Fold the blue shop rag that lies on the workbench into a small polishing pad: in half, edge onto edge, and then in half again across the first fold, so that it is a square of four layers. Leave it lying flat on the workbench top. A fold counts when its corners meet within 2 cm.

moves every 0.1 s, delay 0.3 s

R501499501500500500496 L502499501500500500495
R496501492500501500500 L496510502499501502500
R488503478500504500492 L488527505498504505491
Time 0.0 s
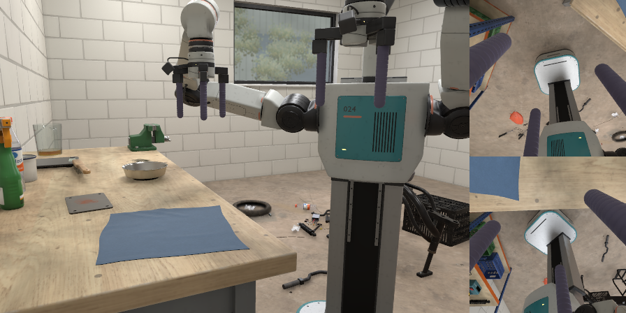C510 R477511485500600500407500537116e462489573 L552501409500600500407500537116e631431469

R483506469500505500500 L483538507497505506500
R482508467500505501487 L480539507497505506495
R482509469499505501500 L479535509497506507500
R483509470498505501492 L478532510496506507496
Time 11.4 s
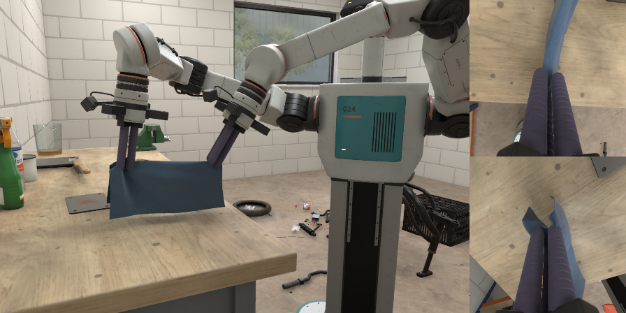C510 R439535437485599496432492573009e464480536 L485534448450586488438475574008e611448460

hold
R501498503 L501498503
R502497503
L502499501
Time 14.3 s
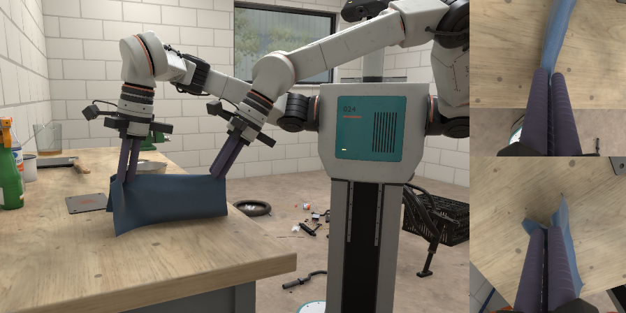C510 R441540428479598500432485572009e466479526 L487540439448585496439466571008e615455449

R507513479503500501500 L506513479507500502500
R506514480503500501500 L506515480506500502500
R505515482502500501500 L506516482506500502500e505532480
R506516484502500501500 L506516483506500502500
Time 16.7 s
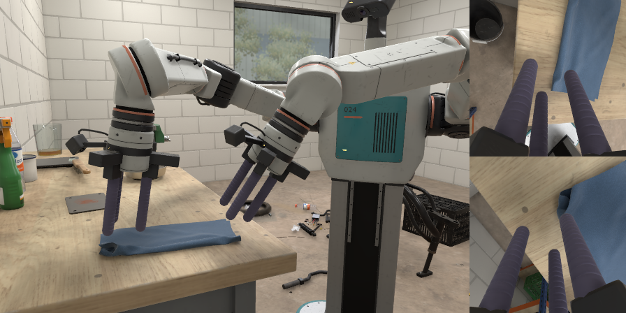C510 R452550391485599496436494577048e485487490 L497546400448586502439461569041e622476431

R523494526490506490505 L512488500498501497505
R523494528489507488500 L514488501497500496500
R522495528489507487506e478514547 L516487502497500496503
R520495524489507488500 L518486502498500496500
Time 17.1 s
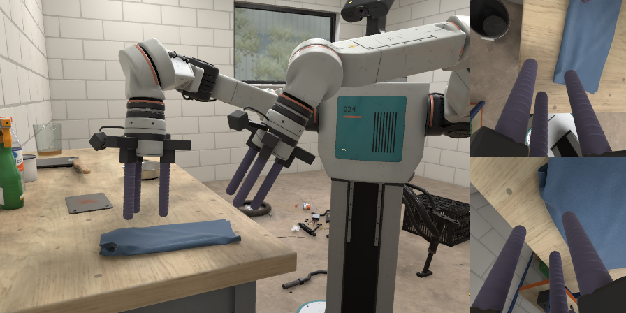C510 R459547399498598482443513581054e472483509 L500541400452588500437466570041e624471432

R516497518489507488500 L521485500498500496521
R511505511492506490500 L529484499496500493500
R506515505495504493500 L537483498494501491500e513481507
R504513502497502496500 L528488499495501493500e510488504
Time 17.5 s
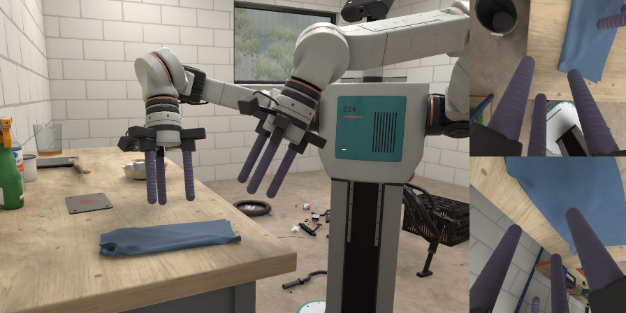C510 R468545411511593465457536583065e462487532 L507536400457590496436473571049e627464434

R502504501499500499503 L512495500e501498501
hold
R501499500500500500500
hold
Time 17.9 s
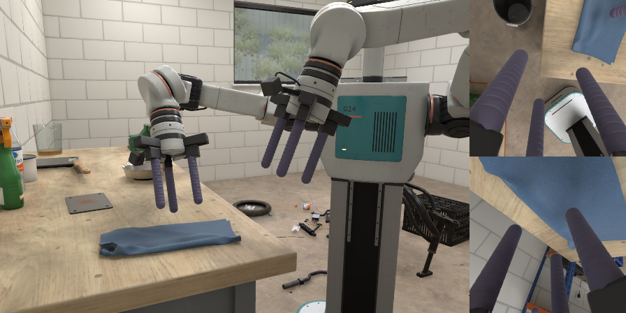C510 R471549413518588455467548581065e459492541 L519530399466594490434484573070e634456437

L502499501
hold
R501499501
hold
hold
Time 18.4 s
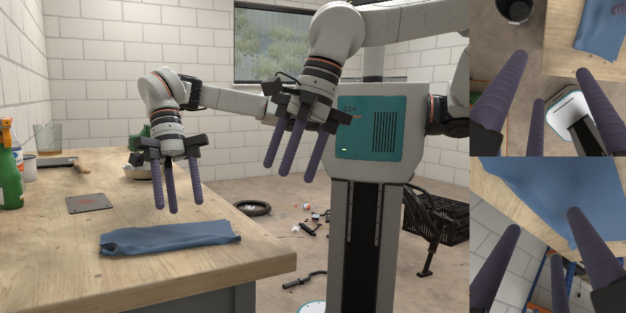C510 R471549413518588455467548581068e459492541 L519530399467594490434485573070e633456437

hold
R501499500
R501499499 L502500500
hold
R502499500 L501499500
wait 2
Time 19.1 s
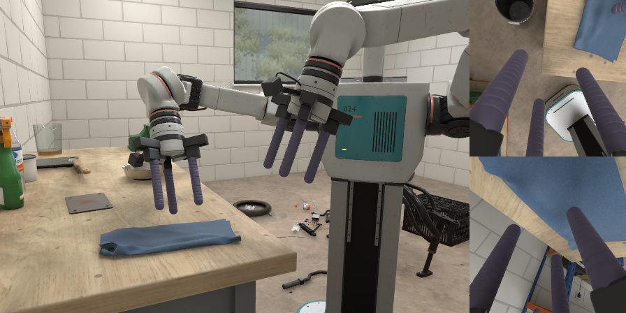C510 R471549413518588455467548581068e459492540 L519530399467594490434485573070e633456437

R501507503500499500500
R500515505500497500500
R499518505500497500500
R500517505500497500500
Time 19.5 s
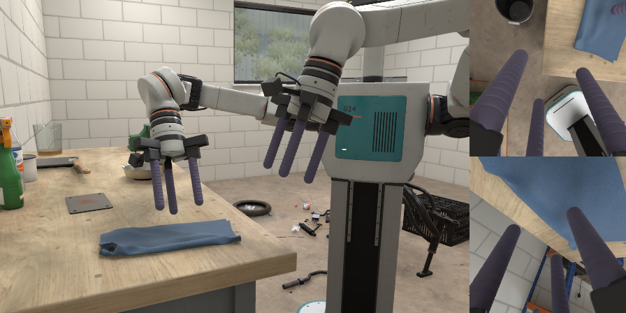C510 R471550413518587455466548581068e459492540 L519530399467594490434485573070e633456437

R501517505500497500500
R501516505499497500500e499509500
R501509503e499508499
hold
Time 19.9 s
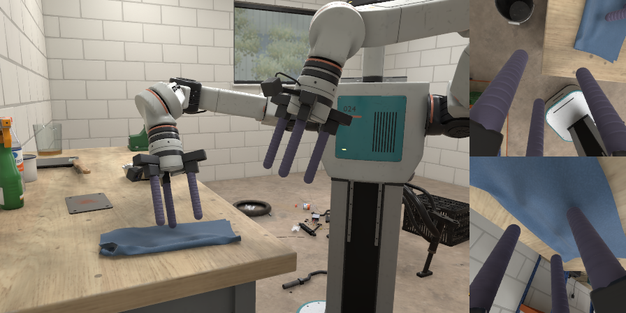C510 R471558415521588457463548579068e459495541 L519530399467594490434485573070e633456437

hold
hold
hold
hold
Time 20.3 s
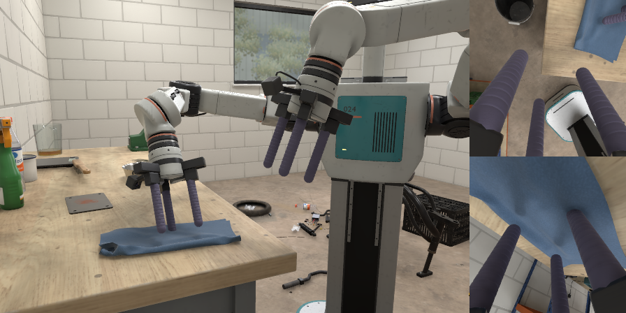C510 R471561416522587456461549578068e458497542 L519530399467594490434485573070e633456437

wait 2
R501502501501500500488
R501502502501499500500
R500503503500497501477
R500503504500496500500
R500501504500496500489
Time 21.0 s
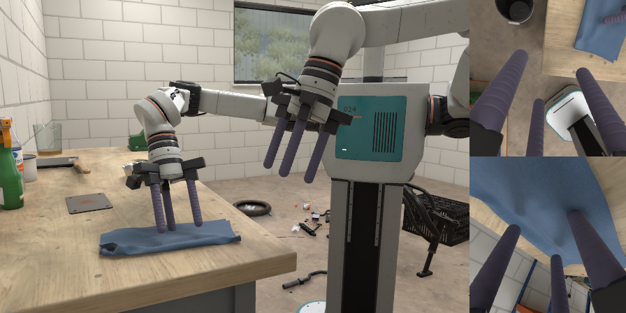C510 R471561416522587457461549578068e458497542 L519530399467594490434485573070e633457437

R500502504500495500500
R501501503500494500490
R500502504501493500500
R501502503500491500492
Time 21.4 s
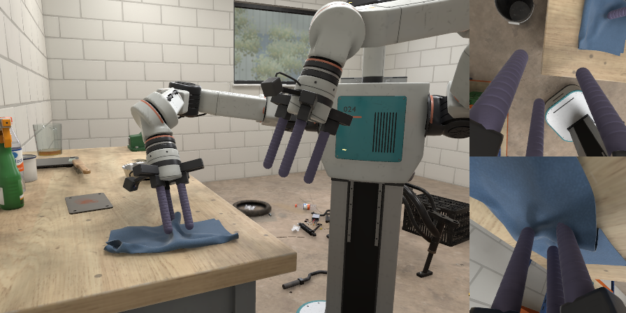C510 R470562417524587458456549576034e458498542 L519530399467594490434485574070e633457437

R501503503500490501500
R501502503501489501492
R501503503501488500492
R501503502500487500500
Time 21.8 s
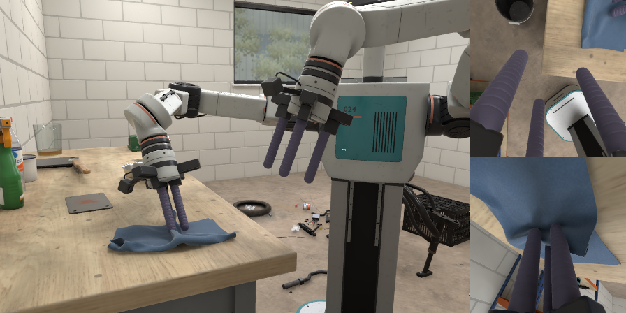C510 R470563418529587461448549570015e458498541 L519530399467594490434485574070e633456437

R501503502500492500500
hold
hold
R501499501500500500500
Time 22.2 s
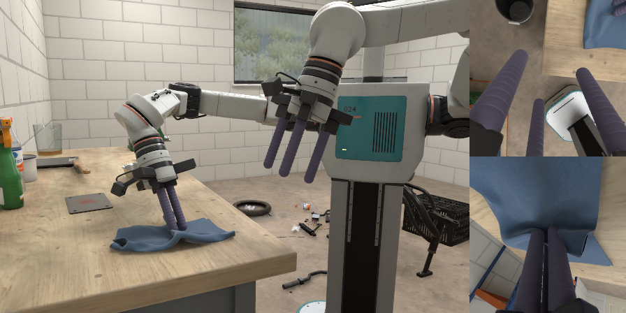C510 R470563419536587466436549559009e459499538 L519530399467594490434485573070e633457437

hold
hold
hold
hold
L502499500
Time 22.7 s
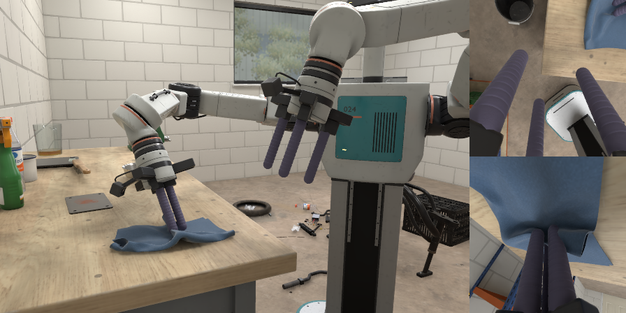C510 R470563419536587466436549559009e459499538 L519530399467594490434485573070e633457437

hold
hold
hold
R501499501500500500504
R501499501500500500491
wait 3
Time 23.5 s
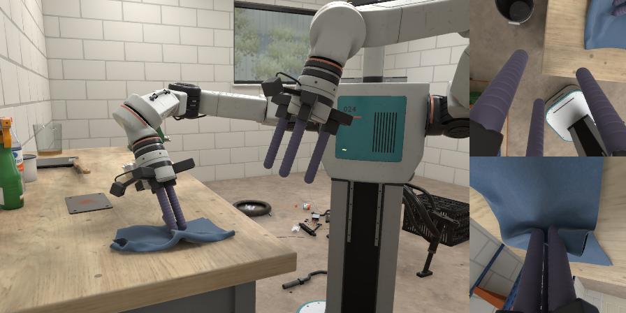C510 R470563419536587466436549559009e459499538 L519530399467594490434485573070e633456437

hold
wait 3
R501490501501500501500
R501481501
R501475501
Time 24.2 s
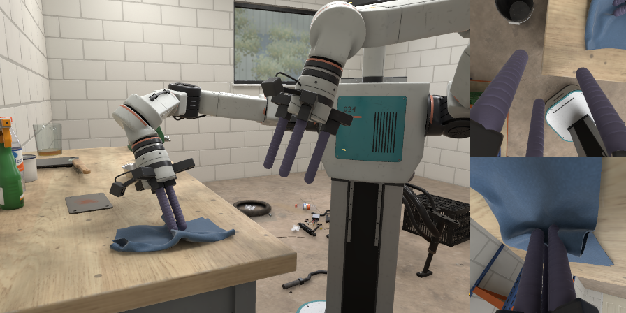C510 R470563419536587466436549559009e459499538 L519530399467594490434485573070e633457437

R502473501
R504472501
R507471502
R510471504e501495499
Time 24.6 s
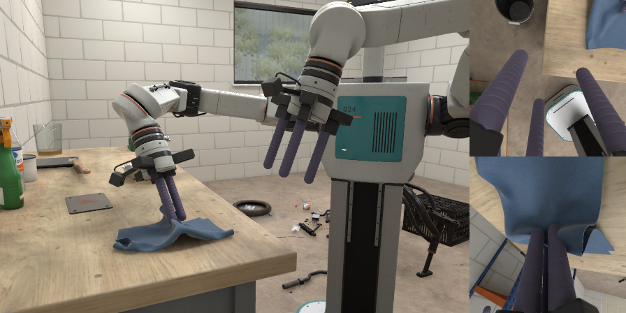C510 R470557419536587467436548559009e459496538 L519530399467594490434485573070e633456437

R514472505
R516476505
R519480506
R523484508
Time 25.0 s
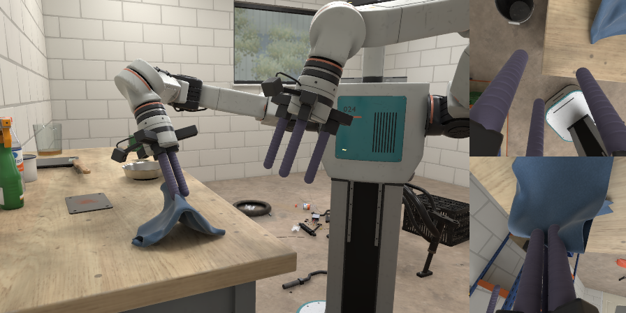C510 R472544420535588467436548559009e460493539 L519530399467594490434485573070e633456437

R525487509
R517491506
hold
hold
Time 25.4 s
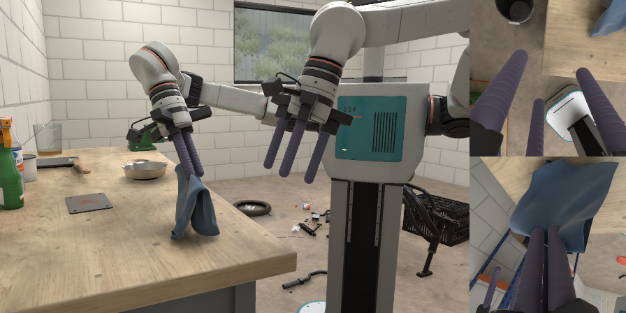C510 R480536422535588467436548559009e460490542 L519530399467594490434485573070e633456437

hold
hold
hold
hold
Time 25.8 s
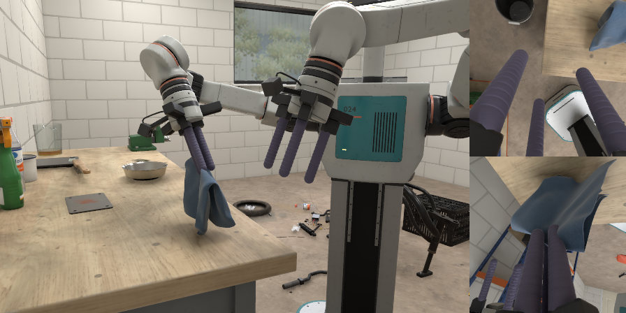C510 R484534424536588467436548559009e460489543 L519530399467594490434485573070e633457437

hold
hold
hold
hold
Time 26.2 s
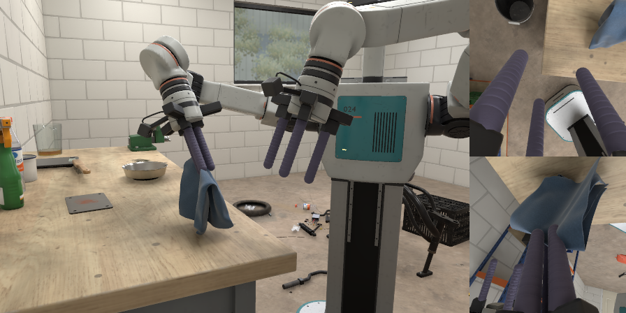C510 R484534424536588467436548559009e460489543 L519530399467594490434485574070e633456437

hold
hold
hold
hold
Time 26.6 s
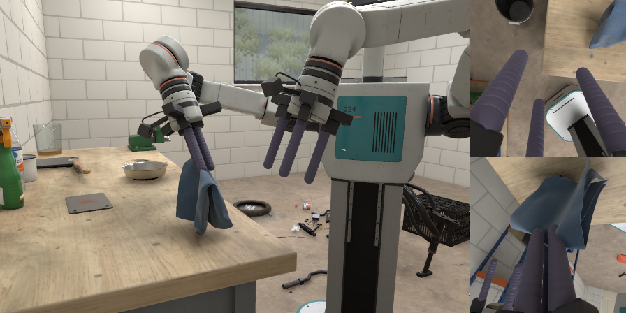C510 R484534424536587467436548559009e460489543 L519530399467594490434485573070e633456437

hold
hold
hold
hold
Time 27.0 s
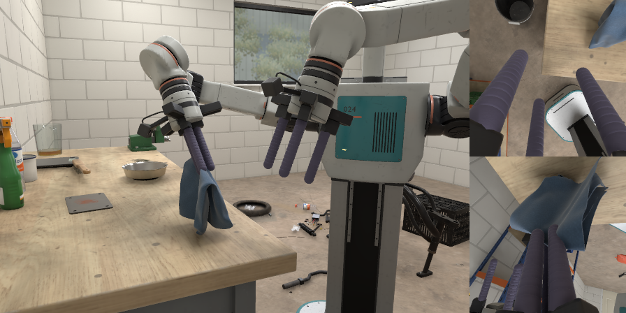C510 R484534424536587467436548559009e460489543 L519530399467594490434485573070e633456437

R496502497502500497500
R490505493504500494500
R488507491505499492500
R488507491504500493500
